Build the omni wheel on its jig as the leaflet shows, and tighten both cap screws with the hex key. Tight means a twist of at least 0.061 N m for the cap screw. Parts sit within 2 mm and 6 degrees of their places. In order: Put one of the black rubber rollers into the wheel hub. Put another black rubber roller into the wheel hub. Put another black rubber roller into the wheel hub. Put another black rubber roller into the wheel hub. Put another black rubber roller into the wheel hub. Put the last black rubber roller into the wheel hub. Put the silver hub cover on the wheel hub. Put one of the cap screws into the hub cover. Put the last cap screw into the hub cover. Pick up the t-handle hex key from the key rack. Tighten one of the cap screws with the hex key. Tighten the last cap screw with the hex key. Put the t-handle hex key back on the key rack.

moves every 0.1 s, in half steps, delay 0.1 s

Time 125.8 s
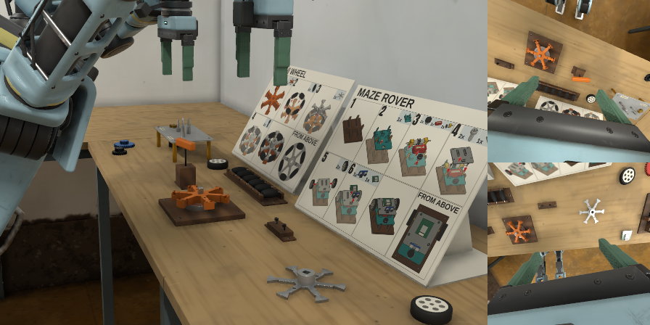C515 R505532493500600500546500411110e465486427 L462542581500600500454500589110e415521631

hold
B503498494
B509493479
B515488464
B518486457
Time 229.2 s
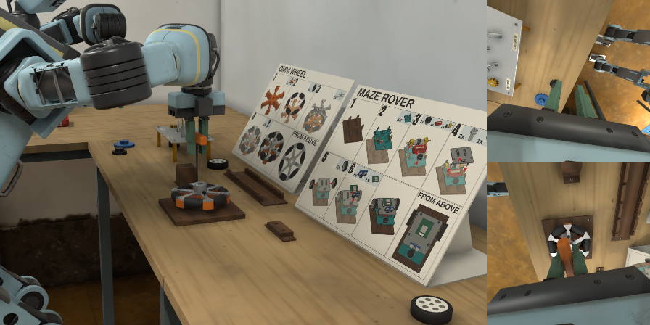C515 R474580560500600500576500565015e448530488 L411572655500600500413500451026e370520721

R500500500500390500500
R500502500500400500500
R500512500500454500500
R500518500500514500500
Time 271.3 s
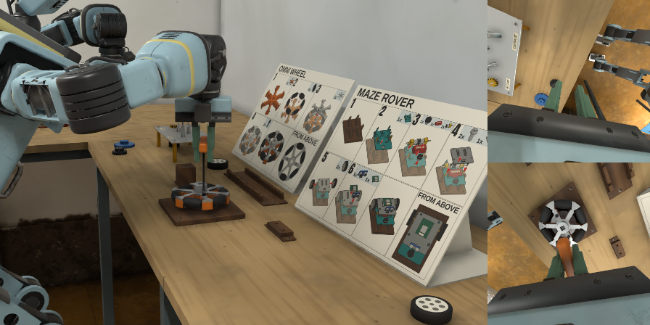C515 R478580546500600500597500523015e440538480 L411572655500600500413500451026e370521721

R502500502500392500500
R502500502500390500500
R500500500500390500500
R500504500500402500500
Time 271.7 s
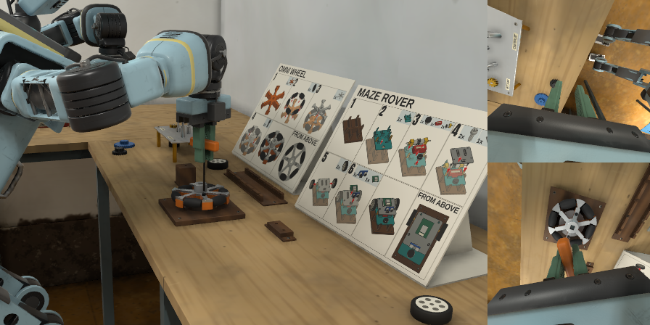C515 R479580546500600500550500587015e440537480 L411572655500600500413500451026e370521721

R500512500500454500500
R500518500500514500500
R500512500500564500500
R500510500500596500500
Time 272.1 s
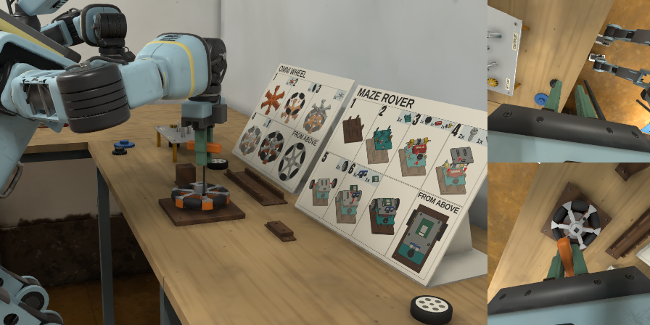C515 R479582546500600500557500582015e440538480 L411572655500600500413500451026e370521721

R500506500500610500500
R500506500500612500500
R500506500500612500500
R500506500502612500500
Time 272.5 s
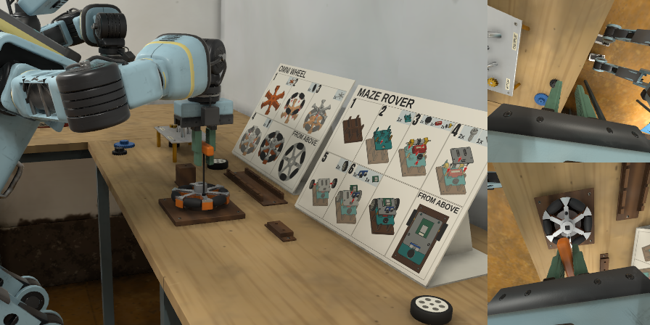C515 R479582546500600499597500524015e440537480 L411572655500600500413500451026e370521721

R500506500502612500500
R498506500502612500500
R498506500500614500500e502508498
R498506500500612500500e502510500
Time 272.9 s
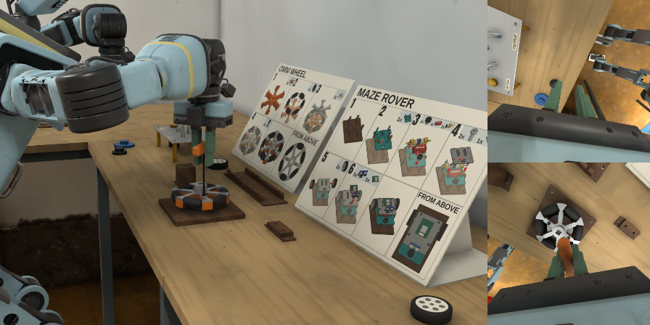C515 R478582546501600500583499445015e440538480 L411572655500600500413500451026e370521721

R500506500502612502500
R500506498502612502500
R500506498502612500500
R500508500500614500500
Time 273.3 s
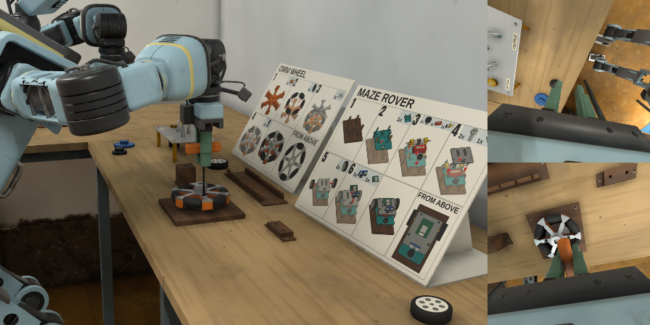C515 R478582546501600500506500400015e440539480 L411572655500600500413500451026e370521721

R500508500500612500500
R500508500500614500500
R500508500500614500500
R500500500500492500500
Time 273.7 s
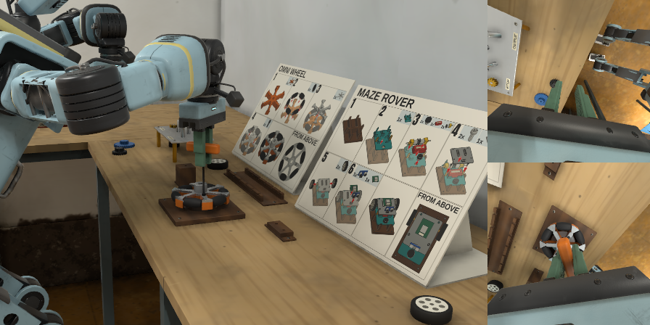C515 R478582546501600500439500421015e440538480 L411572655500600500413500451026e370521721

R500500498500444500500
hold
R500500500
hold
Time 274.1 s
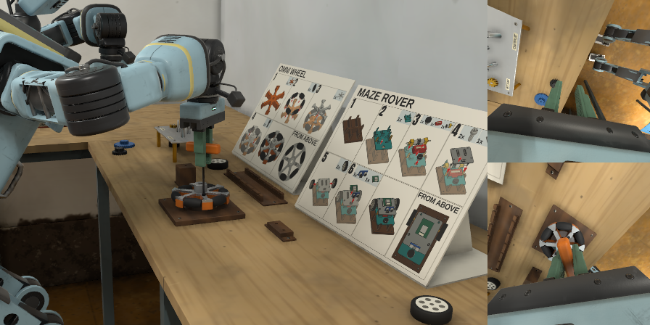C515 R478582546501600500460500408015e440539480 L411572655500600500413500451026e370521721

hold
R500492500
R500484500500498500500
R500476502500480500500
